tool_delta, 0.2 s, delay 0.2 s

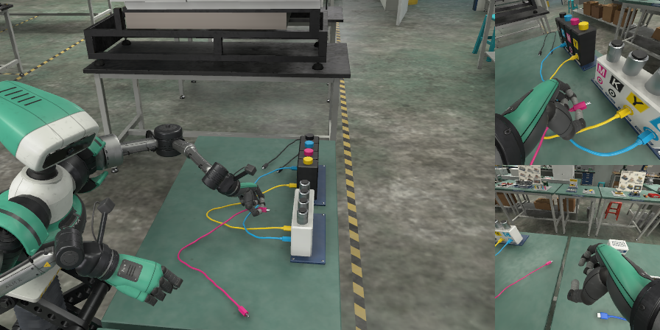R -199 708 796, 18 84 51, 94 0 -34, 19, tips 17 23 106, 17 71 107, 6 44 74, -10 41 66, -22 39 60. L 20 869 1288, 44 88 -19, -31 -5 -95, 3, tips 18 -33 107, 19 -58 108, 6 -45 62, -10 -43 56, -22 -42 51. Base. Camera 1754, -1 48 88, 100 3 0

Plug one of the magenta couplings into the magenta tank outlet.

R500500500500500500500t501500499i500500500m500500500l500500500 L480399485502499494497t500495497i501505498m500501501r500500500l500500500 B500500500
